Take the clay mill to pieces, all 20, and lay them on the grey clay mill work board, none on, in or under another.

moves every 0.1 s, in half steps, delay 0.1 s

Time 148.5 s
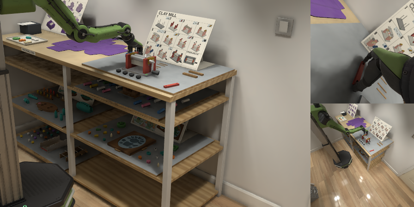C522 R478654791516598490551500586056t515498625i515594625m506545563r490542556e408600724

hold
Rt500507501i500492501
Rt500499500i500499500
Rt500498500i500502500
Rt500498500i500503500
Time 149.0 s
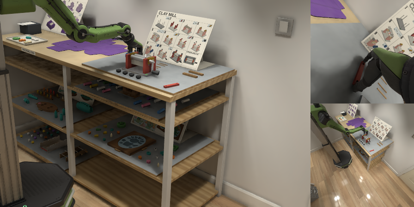C522 R478654791516598490551500586057t515497625i515594625m506545563r490542556e408600724

Rt500497500i500504500
Rt500495499i500507499m500499503r500499502
Rm500499506r500499505
Rr500498507
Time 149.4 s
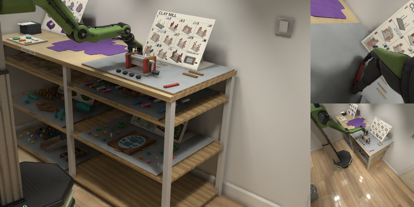C522 R478654791516598490551500586065t515493624i515600625m506545563r490542556e408600724

Rm500500506r500498506
Rm500500506r500499505
hold
hold
